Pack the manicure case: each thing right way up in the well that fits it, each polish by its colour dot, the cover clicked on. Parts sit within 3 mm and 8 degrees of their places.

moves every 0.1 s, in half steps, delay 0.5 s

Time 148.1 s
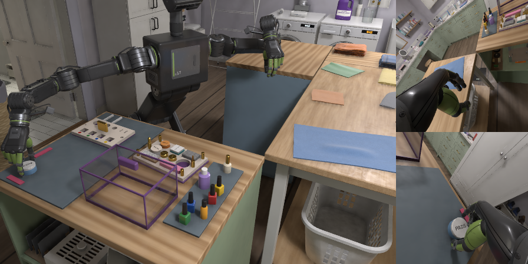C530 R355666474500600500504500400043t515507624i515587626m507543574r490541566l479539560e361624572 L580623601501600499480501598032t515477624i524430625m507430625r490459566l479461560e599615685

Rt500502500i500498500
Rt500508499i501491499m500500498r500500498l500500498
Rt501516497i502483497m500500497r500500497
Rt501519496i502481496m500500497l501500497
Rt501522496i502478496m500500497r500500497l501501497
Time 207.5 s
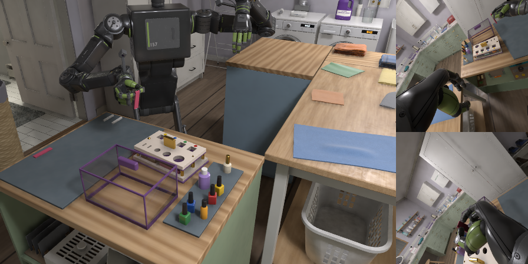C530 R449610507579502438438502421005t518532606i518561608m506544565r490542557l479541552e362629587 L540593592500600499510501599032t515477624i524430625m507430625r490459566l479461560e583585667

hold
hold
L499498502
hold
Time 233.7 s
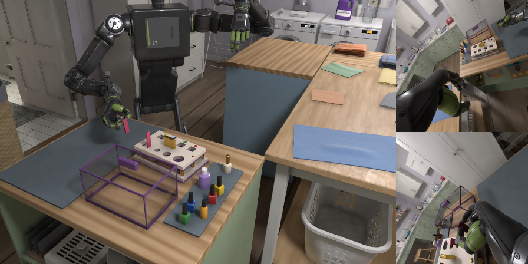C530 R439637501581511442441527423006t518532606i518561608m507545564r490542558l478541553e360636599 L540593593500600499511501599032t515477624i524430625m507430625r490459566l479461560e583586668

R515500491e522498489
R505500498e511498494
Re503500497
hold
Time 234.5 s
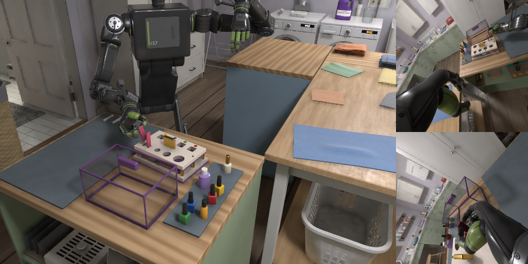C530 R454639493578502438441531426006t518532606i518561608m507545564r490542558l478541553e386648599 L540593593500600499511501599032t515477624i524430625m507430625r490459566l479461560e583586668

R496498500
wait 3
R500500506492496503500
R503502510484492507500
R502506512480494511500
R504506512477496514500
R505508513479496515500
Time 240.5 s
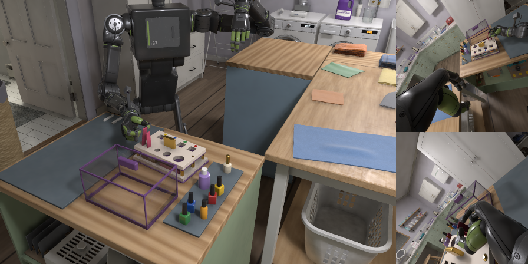C530 R456643497582500443443501418006t517532607i518560608m507545564r490543557l478541552e393654609 L540593593500600499511501599032t515477624i524430625m507430625r490459566l479461560e583586668

R497500501
R497500503
R497502503
R497504503
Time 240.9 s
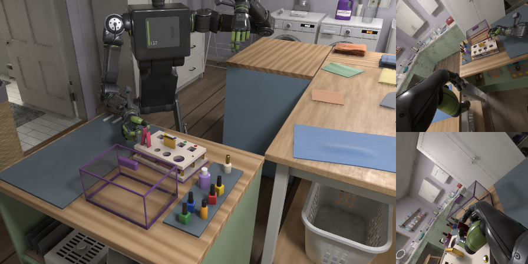C530 R456643496582500443443501418006t517532607i518560608m507545564r490543557l478541552e393654608 L540593593500600499511501599032t515477624i524430625m507430625r490459566l479461560e583586668

R497498501
hold
hold
hold
hold
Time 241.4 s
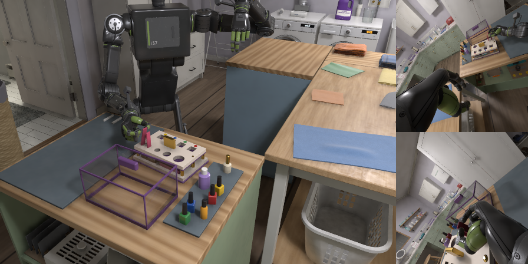C530 R456643497582500443443501418006t517532607i518560608m507545564r490543557l478541552e393654609 L540593593500600499511501599032t515477624i524430625m507430625r490459566l479461560e583586668

hold
R497496501500496500500
R497494501503494499500t501503498
R494494498509498493500
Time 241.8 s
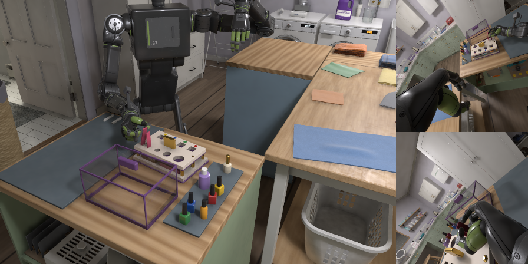C530 R456643496582500443443501418006t517532607i518560608m507545564r490543557l478541552e393654609 L540593593500600499511501599032t515477624i524430625m507430625r490459566l479461560e583586668

R493494495515502489500
R494494493519504486500
R493496491521504485500
R493500491523504486500
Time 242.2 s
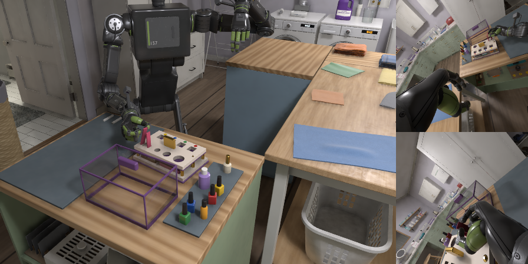C530 R456643497583500444444501417006t516532607i518560607m507545564r490543557l478541552e392654608 L540593593500600499511501599032t515477624i524430625m507430625r490459566l479461560e583586668

R492500493521504487500
R493500495515504489500
R494498498509502493500
hold
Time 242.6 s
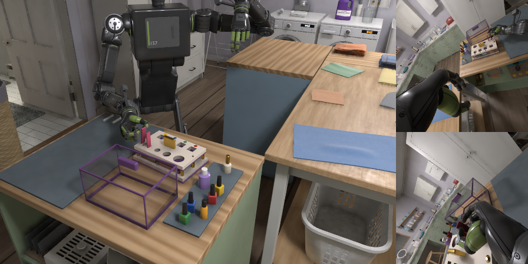C530 R455642495582500443444513418005t517532607i518560607m507545564r490543557l478541552e388652605 L540593593500600499511501599032t515477624i524430625m507430625r490459566l479461560e583586668

R497498501503500499500
R497498501
hold
hold
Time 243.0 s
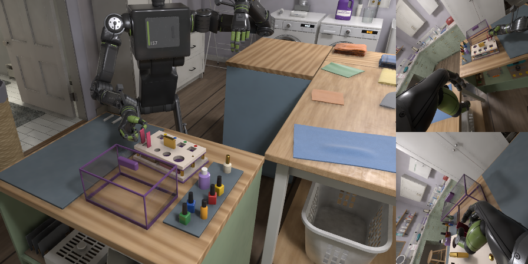C530 R454643493581500441444531423005t517532607i518560607m507545564r490543557l478541552e386650602 L540593593500600499511501599032t515477624i524430625m507430625r490459566l479461560e583586668

R497498501497500497500
R497500501495500496500
R497500501495500496500
R500498500495500496500
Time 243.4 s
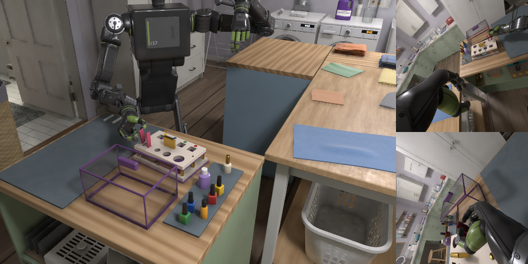C530 R454643493580501441444534424005t517532607i518560607m507545564r490543557l478541552e386649601 L540593593500600499511501599032t515477624i524430625m507430625r490459566l479461560e583586668

R500500500497500497500
R497500501497500497500
hold
hold
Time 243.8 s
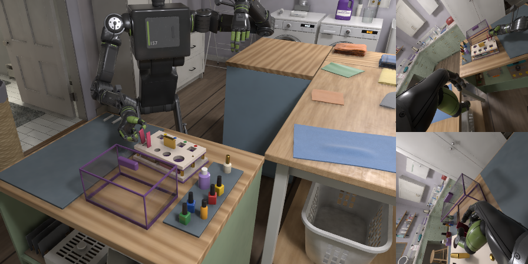C530 R453643493580498441445533424005t517532607i518560607m507545564r490543557l478541552e387650602 L540593593500600499511501599032t515477624i524430625m507430625r490459566l479461560e583586668

hold
hold
hold
R499500502
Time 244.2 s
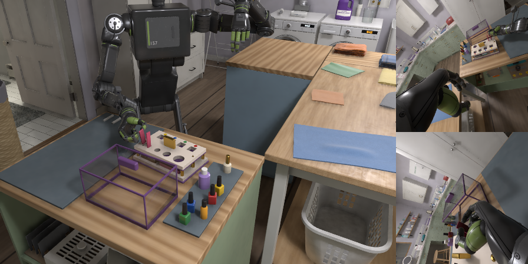C530 R454643493580494441446533423005t517532607i518560607m507545564r490543557l478541552e388651603 L540593593500600499511501599032t515477624i524430625m507430625r490459566l479461560e583586668

R500500500
R500500500
hold
hold
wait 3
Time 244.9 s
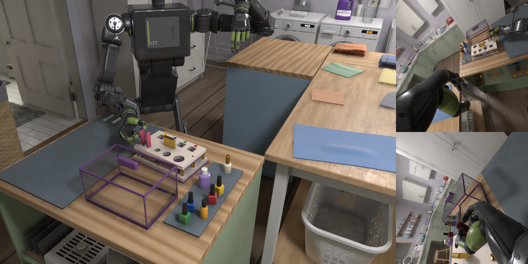C530 R454643493580494441446533423005t517532607i518560607m507545564r490543557l478541552e389651603 L540593593500600499511501599032t515477624i524430625m507430625r490459566l479461560e583586668

hold
hold
R497500501
R497502501
R497502501
R497502501
R497502501t500503497i501497499
R497502501
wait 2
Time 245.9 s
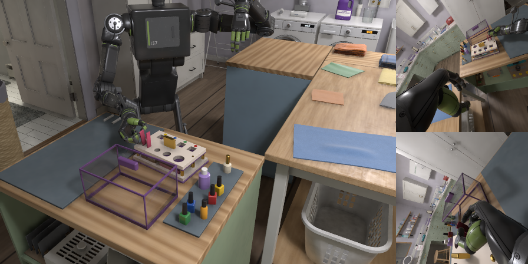C530 R454644493580494441446533423005t517532607i518560607m507545564r490543557l478541552e389651603 L540593593500600499511501599032t515477624i524430625m507430625r490459566l479461560e583586668

hold
hold
hold
hold
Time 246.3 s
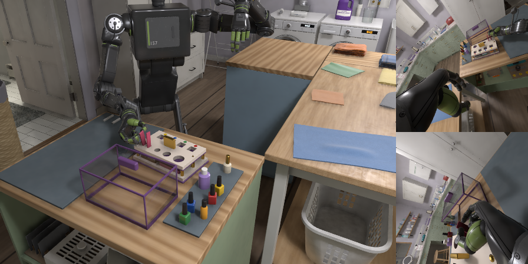C530 R454644492580494441446533423005t518532606i518560608m507545564r490543557l478541552e390651603 L540593593500600499511501599032t515477624i524430625m507430625r490459566l479461560e583586668

R497498501497500501500
R498498504497498503500
R500498504496498505500
R500498504493498506500
R502496505491498507500
R502496505491498507500
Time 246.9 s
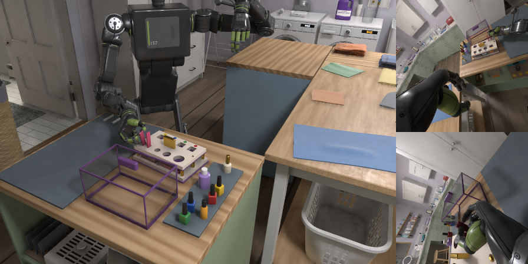C530 R454644492580494441446533423005t518533606i519561608m507545564r490543557l478541552e390651603 L540593593500600499511501599032t515477624i524430625m507430625r490459566l479461560e583586668

R502496505491498507500
R500498506491498507500
R500498506493498508500
R500498504493498506500
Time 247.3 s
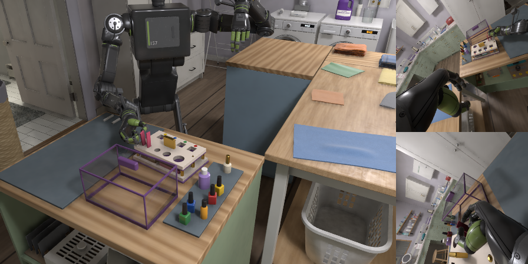C530 R454644493581495442445527421005t518533606i519561608m507545564r490543557l478541552e389652604 L540593593500600499511501599032t515477624i524430625m507430625r490459566l479461560e583586668

R500498504493496506500
R500500504493498506500t499501499
R500500504494498504500
R500500504497498503500
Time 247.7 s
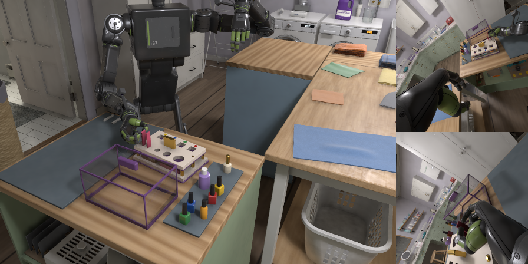C530 R455644494583496444445519418005t518533606i519561608m507545564r490543557l478541552e390653605 L540593593500600499511501599032t515477624i524430625m507430625r490459566l479461560e583586668

R497500503497500503500
hold
hold
hold
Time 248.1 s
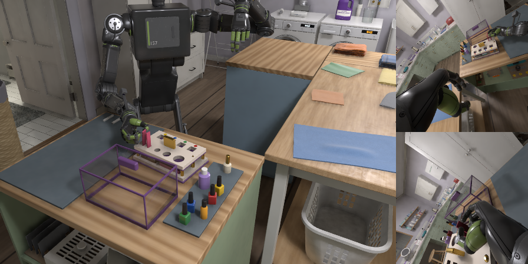C530 R456645495584497445446512417005t518533606i519560608m507545564r490543557l478541552e391653606 L540593593500600499511501599032t515477624i524430625m507430625r490459566l479461560e583586668

hold
hold
hold
hold
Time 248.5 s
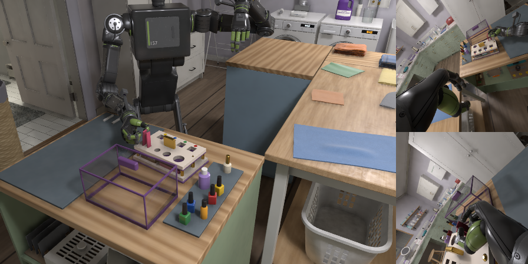C530 R456645495584498446446510416005t518532606i519560608m507545564r490543557l478541552e391653607 L540593593500600499511501599032t515477624i524430625m507430625r490459566l479461560e583586668

R495498502
R494498504
R493498506
R493500506
R494500504499500502500
R494500504
R494500504497498501500t499503499i500494498
R494500504
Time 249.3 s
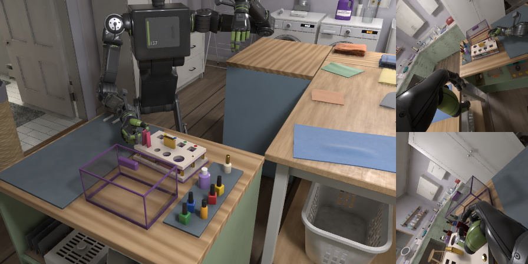C530 R456645496584498446446510416005t518532606i519560608m507545564r490543557l478541552e391653607 L540593593500600499511501599032t515477624i524430625m507430625r490459566l479461560e583586668

R493502506
R495500507
R496498505497500501500
R496498505t501504499
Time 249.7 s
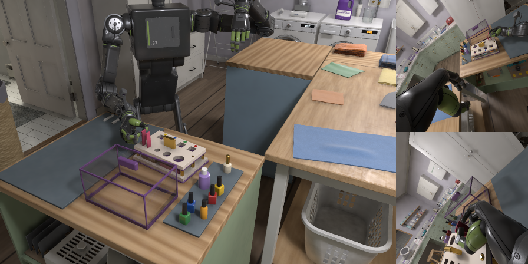C530 R455645496584498446446509416005t518532606i519560608m507545564r490543557l478541552e390654608 L540593593500600499511501599032t515477624i524430625m507430625r490459566l479461560e583586668

Rt501503499i500499500
R498496499t500503501i500497502m500499510r500498509l501498507
Rt500502501
Rt500503501i500497501l500499506
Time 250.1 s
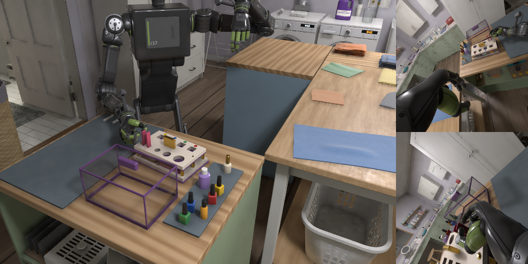C530 R454646497584498446447508416001t517534606i519556607m507545564r490543557l478541552e389654609 L540593593500600499511501599032t515477624i524430625m507430625r490459566l479461560e583586668

Rt500504501
Rt500504500
Rt500501499i500497498
R497498503t501503498i501495497m500500498r500500498l500500498
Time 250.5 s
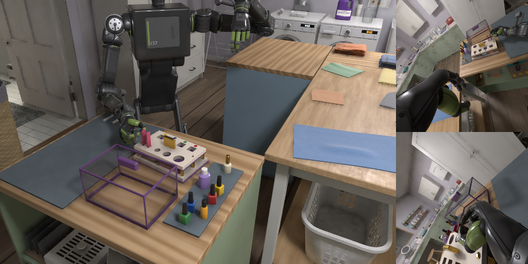C530 R454646497584498446447507416000t518538605i519554607m507544566r490542559l479540554e389654609 L540593593500600499511501599032t515477624i524430625m507430625r490459566l479461560e583586668

Rm500500497r500500497l501500497
R495500502t501504498m500500497r500500497
Rm500500497r500500497l501501497
R495498502m500500497r500500497
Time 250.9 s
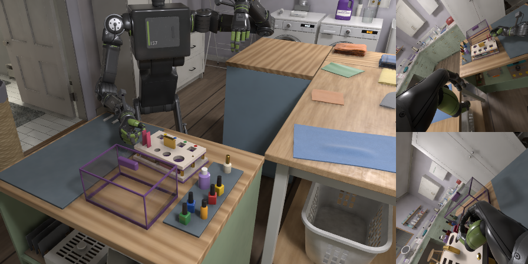C530 R454646497584498446447507416000t517540607i519552609m507543574r490541566l479539560e389654609 L540593593500600499511501599032t515477624i524430625m507430625r490459566l479461560e583586668

Rm500500497r500500497l500500498
R496498505m500500497r500500497l500500498
Rm500500497l500500498
R496496505m500500497r500501498l500501498
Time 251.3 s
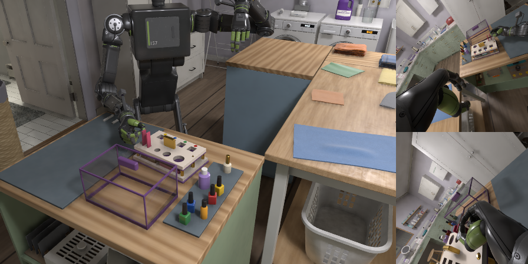C530 R453646497584498446447507416000t517540606i519551608m507543571r490541564l479539557e389654609 L540593593500600499511501599032t515477624i524430625m507430625r490459566l479461560e583586668

R494496504m500501498
R493494506r500501499l500501499
R491490507r499501499
R488486508
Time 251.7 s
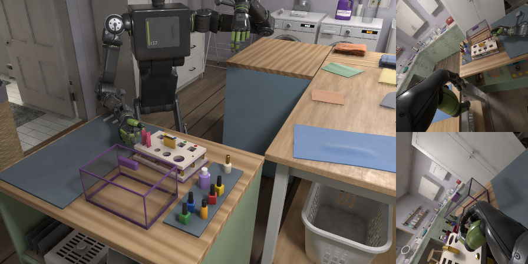C530 R453646498584498447447507416000t517540606i519551608m507544568r490541560l479540554e389654610 L540593593500600499511501599032t515477624i524430625m507430625r490459566l479461560e583586668

R484484508
R484482508
R483482510
R487482510
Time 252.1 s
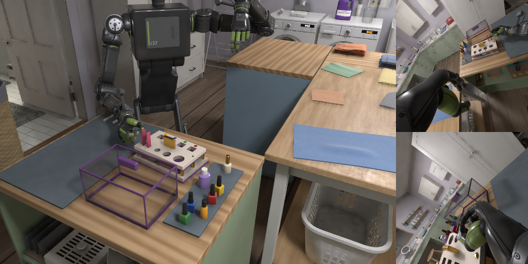C530 R452645499584498446447507416000t517540606i519551608m507544565r490541558l479541552e388654610 L540593593500600499511501599032t515477624i524430625m507430625r490459566l479461560e583586668

R490484509
hold
hold
hold
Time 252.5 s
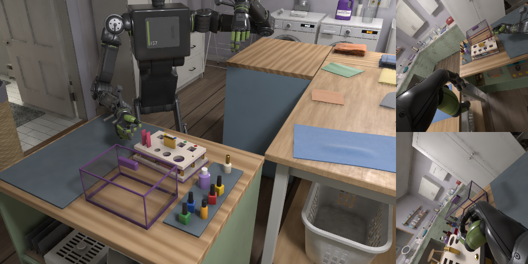C530 R449642500584498446447507416000t517540606i519551608m507544565r490542558l479541552e383654610 L540593593500600499511501599032t515477624i524430625m507430625r490459566l479461560e583586668

R498492499501498503500t501504497i501495497
R496486498501498507500t501506497i501494497
R494482500502496512500t501504498i501497498m499500502r500500501l500500501
R494480500505496515500t500500499i500503499r501498503l500500503
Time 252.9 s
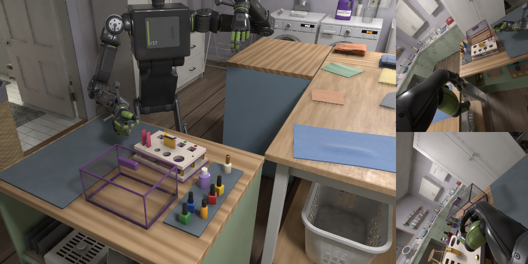C530 R447640502584498446447507416000t517540606i519551608m507544565r490542558l479541552e380653611 L540593593500600499511501599032t515477624i524430625m507430625r490459566l479461560e583586668

R494474500505494519500t500497500i499506500m499500505r500498507l500499503
R494472500505492524500t500495500i499507500r500499506l501498506
R493468497508492527500m500500503e440426445
R491466496509490530500t500495500i499505500m500500502r500500502
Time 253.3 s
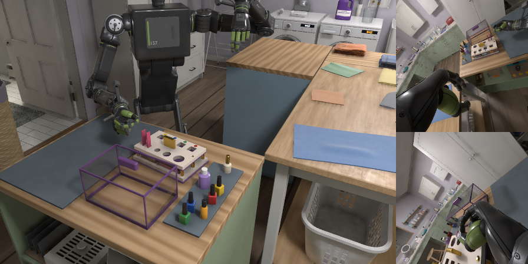C530 R447639501585500447447506415000t518540606i519551608m507544565r490542558l479541552e377651609 L540593593500600499511501599032t515477624i524430625m507430625r490459566l479461560e583586668

R490468494509490532500m500500502
R492472493509490532500t500495500i499505500m500500502r500500501
R493478491509490532500m500500502
R494484489507490531500t500494500i499506500m500500502
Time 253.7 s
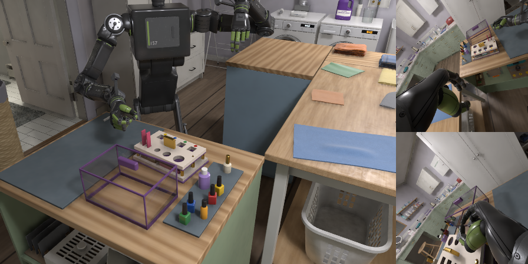C530 R446634501586515451450502413000t518538606i519556607m506544569r490540564l478540556e367642601 L540593593500600499511501599032t515477624i524430625m507430625r490459566l479461560e583586668

R493488486507490531500t500496501
R493490484509490532500t499494501i499506500m500499501
R493490484509490532500
R495490487509490532500t499494500i499505500
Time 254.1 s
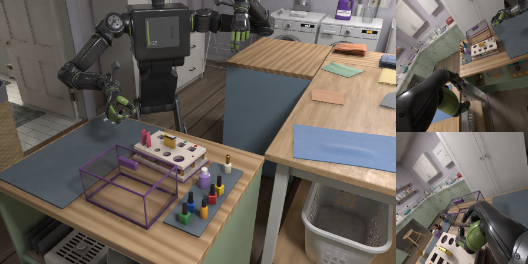C530 R445629499583537459457497410005t517533606i518561608m506544572r490540566l479539559e358625590 L540593593500600499511501599032t515477624i524430625m507430625r490459566l479461560e583586668

R495490487509490530500i500504500
R495492485509490530500t500495500i500505500
R497492486507490531500t499495500i499504500e525466471
R497492486507490531500t499495501i499505500
